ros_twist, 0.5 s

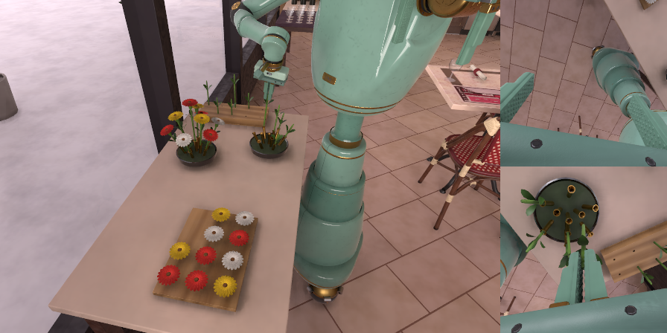R 263 -171 1054, -3 -20 -98, 64 -75 13, 5. L 313 386 1394, 0 0 -100, 0 -100 0, 110. Base. Camera 817 686 1551, -38 -68 -63, -87 49 0

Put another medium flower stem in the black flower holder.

right_twist: {linear: {x: -0.006, y: 0.104, z: -0.039}, angular: {x: -0.02, y: -0.01, z: -0.06}}
right_gripper: {position: 0.000}
left_twist: {linear: {x: 0.000, y: 0.001, z: 0.000}, angular: {x: 0.00, y: 0.00, z: 0.00}}
left_gripper: {position: 0.110}
cmd_vel: {linear: {x: 0.000, y: 0.000}, angular: {z: 0.000}}
